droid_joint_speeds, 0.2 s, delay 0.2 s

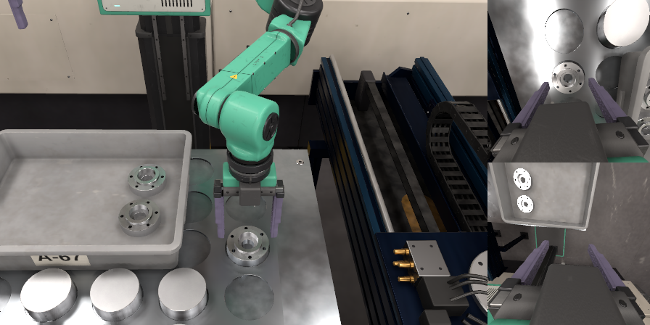R joints 122 60 -94 94 -71 113 -142, 386 -218 321, 0 0 -100, 0 -100 0, 80. L joints 74 27 -78 62 72 -83 34, 604 199 46, 8 0 -100, 0 -100 0, 80. Torso joints 731. Camera 1053 169 643, -72 3 -69, 2 100 2

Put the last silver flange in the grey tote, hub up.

[0.00, 0.00, 0.00, 0.01, 0.00, 0.00, 0.00, 0.00, -0.08, -0.07, -0.02, -0.15, -0.03, 0.11, -0.06, 0.00, 0.000]
